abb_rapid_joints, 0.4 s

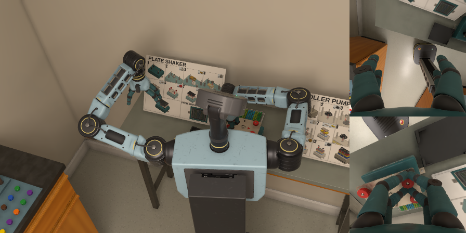R joints 87 18 -98 95 -94 82 -158, 436 -7 104, 0 0 -100, 57 82 0, 0, tips 18 -5 131, 19 6 131, -19 5 131, -19 -5 131. L joints 112 77 -81 113 -73 115 -50, 379 347 344, 0 0 -100, 0 -100 0, 112, tips 19 66 131, 19 -66 131, -19 -66 131, -19 66 131. Torso joints 778. Base. Camera -830 -96 1638, 64 17 -75, 12 -99 -12
T_ROB_R: MoveAbsJ [86.7,18.0,-97.7,94.8,-94.1,81.7,-157.9], vmax, fine, tool0;
T_ROB_R: g_MoveTo 0.0;
T_ROB_R: Set_thumb [18.5,-4.6,130.9];
T_ROB_R: Set_index [18.6,5.8,130.6];
T_ROB_R: Set_middle [-18.6,5.2,130.8];
T_ROB_R: Set_ring [-18.6,-5.4,130.6];
T_ROB_L: MoveAbsJ [112.0,77.4,-81.5,112.6,-72.8,115.4,-50.5], vmax, fine, tool0;
T_ROB_L: g_MoveTo 111.7;
T_ROB_L: Set_thumb [18.6,66.1,131.0];
T_ROB_L: Set_index [18.6,-66.1,131.0];
T_ROB_L: Set_middle [-18.6,-66.1,131.0];
T_ROB_L: Set_ring [-18.6,66.1,131.0];
Set_torso [778.2];
Set_base [0.0,0.0,0.0];

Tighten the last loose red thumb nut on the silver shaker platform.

T_ROB_R: MoveAbsJ [85.6,18.3,-96.4,95.0,-95.1,82.6,-105.8], vmax, fine, tool0;
T_ROB_R: g_MoveTo 0.5;
T_ROB_R: Set_thumb [18.6,28.0,105.4];
T_ROB_R: Set_index [18.6,-37.8,88.3];
T_ROB_R: Set_middle [-18.6,-38.5,88.2];
T_ROB_R: Set_ring [-18.6,37.8,88.7];
T_ROB_L: MoveAbsJ [112.1,77.5,-81.5,112.6,-72.8,115.4,-50.5], vmax, fine, tool0;
Set_base [0.0,-0.2,0.0];
